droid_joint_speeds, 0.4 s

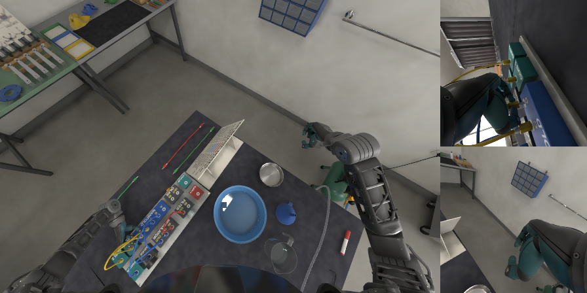R joints -7 45 6 127 34 -78 39, 469 -347 390, 4 16 -99, 97 -24 0, 12, tips 17 28 107, 17 66 107, 7 44 74, -10 41 66. L joints -20 48 -20 66 79 -102 126, 48 415 72, -24 -82 -52, 96 -28 0, 2, tips 18 -34 106, 19 -58 108, 6 -44 63, -10 -43 56. Torso joints 567. Base. Head 0 69. Camera 216 0 955, 36 0 -93, 0 -100 0

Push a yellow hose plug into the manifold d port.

[0.00, 0.00, 0.00, 0.00, 0.00, 0.00, 0.00, 0.88, 0.000, 0.000, 0.000, 0.000, 0.000, 0.000, 0.000, 0.000, 0.000, 0.000, 0.000, 0.000, 0.02, 0.00, -0.01, -0.03, -0.01, 0.00, -0.02, 0.99, 0.000, -0.003, -0.002, 0.002, 0.003, -0.003, 0.000, -0.002, 0.000, 0.000, 0.000, 0.000, 0.000, 0.000, 0.000, 0.000, 0.00, 0.00]
